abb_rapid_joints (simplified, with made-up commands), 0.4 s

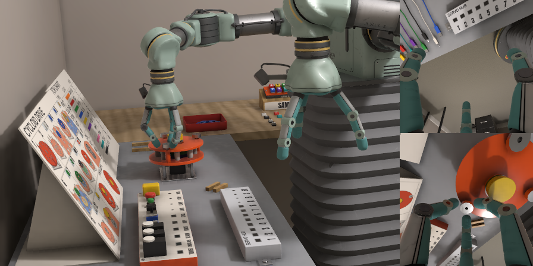R joints 89 9 -93 72 -123 104 33, 564 -9 106, 0 0 -100, -100 6 0, 31, tips 0 -24 147, 20 12 146, -20 12 146. L joints 113 83 -100 104 -129 126 -114, 378 509 209, 0 0 -100, 0 -100 0, 142, tips 0 82 147, 71 -41 147, -71 -41 147. Torso joints 324. Base. Camera 781 1525 494, -19 -95 -23, -98 21 -6
T_ROB_R: MoveAbsJ [89.2,9.1,-93.2,71.8,-122.6,104.4,33.4], v10, fine, tool0;
T_ROB_R: g_MoveTo 30.9;
T_ROB_R: Set_thumb [0.0,-23.9,146.7];
T_ROB_R: Set_index [20.0,11.5,146.1];
T_ROB_R: Set_middle [-20.1,11.9,146.5];
T_ROB_L: MoveAbsJ [112.7,83.2,-100.4,103.9,-129.1,126.1,-113.6], v10, fine, tool0;
T_ROB_L: g_MoveTo 142.1;
T_ROB_L: Set_thumb [0.0,82.0,146.6];
T_ROB_L: Set_index [71.1,-41.0,146.5];
T_ROB_L: Set_middle [-71.1,-41.0,146.5];
Set_torso [324.1];
Set_base [0.0,0.0,0.0];

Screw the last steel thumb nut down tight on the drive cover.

T_ROB_R: MoveAbsJ [92.6,8.5,-99.8,71.6,-114.7,98.2,-27.4], v80, fine, tool0;
T_ROB_R: g_MoveTo 32.2;
T_ROB_R: Set_thumb [0.0,-23.8,146.8];
T_ROB_R: Set_index [21.0,12.5,147.1];
T_ROB_R: Set_middle [-20.2,11.6,146.4];
T_ROB_L: MoveAbsJ [112.5,83.3,-100.4,103.9,-129.0,125.8,-113.4], v10, fine, tool0;
Set_torso [325.6];
Set_base [0.2,0.1,0.0];
